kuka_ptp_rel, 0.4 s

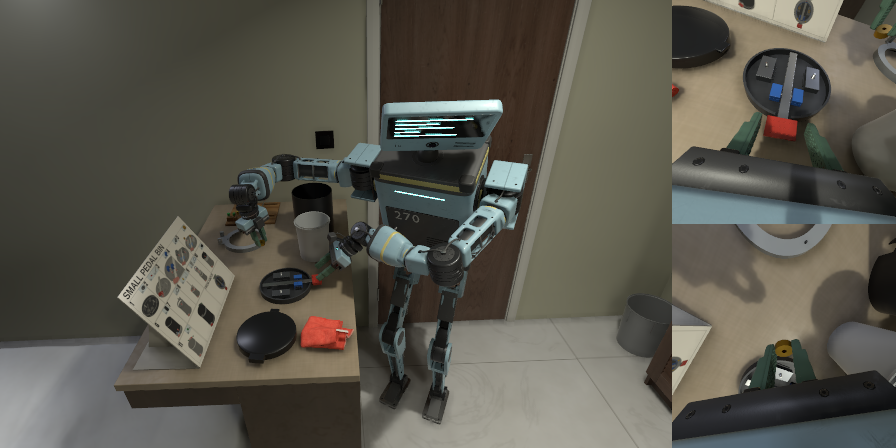R joints 96 86 -71 100 -84 104 -64, 367 -523 1006, -18 6 -98, -96 19 19, 22. L joints 94 -12 -97 97 28 -63 68, 366 -273 946, 45 -62 -64, -81 -58 0, 60. Torso joints 454. Base. Camera 1295 359 1773, -75 -44 -50, -49 87 -5

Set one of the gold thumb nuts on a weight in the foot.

R: PTP_REL {A1 0.17, A2 -16.25, A3 2.34, A4 -7.11, A5 3.03, A6 3.10, A7 -21.00}
R: GRIP(0.0)
L: PTP_REL {A1 -0.37, A2 -0.21, A3 -0.28, A4 -0.32, A5 -0.42, A6 0.12, A7 0.12}
